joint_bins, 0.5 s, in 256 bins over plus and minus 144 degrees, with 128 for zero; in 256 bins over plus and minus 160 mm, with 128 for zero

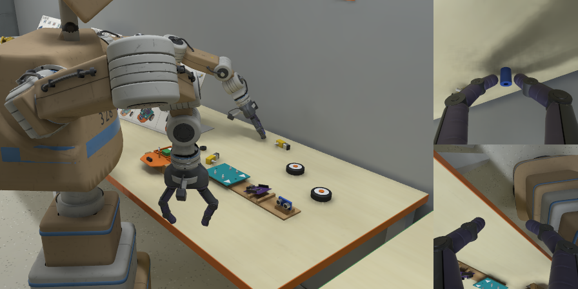R joints 123 43 -122 136 -59 6 9, 299 -236 106, 2 14 -99, -98 18 0, 55, tips 0 -37 146, 0 35 147. L joints 87 48 -112 50 -34 11 7, 596 502 20, 53 -6 -85, 10 99 0, 21, tips 0 19 146, 0 -18 147. Torso joints 418. Base. Camera 300 -1032 613, 7 92 -38, 100 -7 1

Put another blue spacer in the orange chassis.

128 128 128 128 128 128 128 113 128 128 128 128 128 128 128 128 128 128 128 128 128 0 128 124 128 128 133 128 128 128 128 128
